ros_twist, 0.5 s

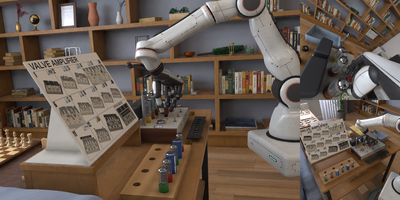R 499 -248 876, 0 0 -100, -71 -70 0, 30, tips 19 38 177, 35 89 178, 9 90 178, -14 58 85, -30 57 77. Base. Camera 700 1028 1178, -10 -98 -20, -99 12 -6

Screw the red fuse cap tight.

twist: {linear: {x: 0.002, y: 0.000, z: 0.000}, angular: {x: 0.00, y: 0.00, z: 0.07}}
gripper: {position: 0.031}
thumb: {thumb_x: 0.002, thumb_y: 0.008, thumb_z: 0.000}
index: {index_x: -0.001, index_y: -0.003, index_z: 0.000}
middle: {middle_x: 0.000, middle_y: -0.005, middle_z: 0.000}
ring: {ring_x: 0.000, ring_y: 0.001, ring_z: 0.010}
little: {little_x: 0.000, little_y: -0.001, little_z: 0.007}
cmd_vel: {linear: {x: 0.000, y: 0.000}, angular: {z: 0.000}}
